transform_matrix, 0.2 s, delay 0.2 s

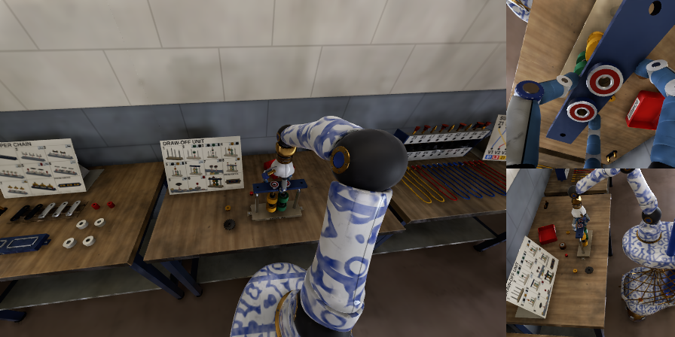R 498 -8 1067, 0 0 -100, 100 4 0, 77, tips 0 -23 147, 52 32 146, -44 33 147. Base. Camera 23 145 1621, 73 -6 -68, -8 -100 0
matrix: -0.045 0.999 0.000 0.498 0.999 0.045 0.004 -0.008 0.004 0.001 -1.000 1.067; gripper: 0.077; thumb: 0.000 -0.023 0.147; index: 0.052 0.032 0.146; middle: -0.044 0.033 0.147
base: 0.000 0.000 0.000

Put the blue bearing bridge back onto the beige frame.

matrix: -0.045 0.999 0.001 0.498 0.999 0.045 0.004 -0.009 0.004 0.001 -1.000 1.054; gripper: 0.061; thumb: 0.000 0.004 0.133; index: 0.056 0.017 0.145; middle: -0.046 0.016 0.147
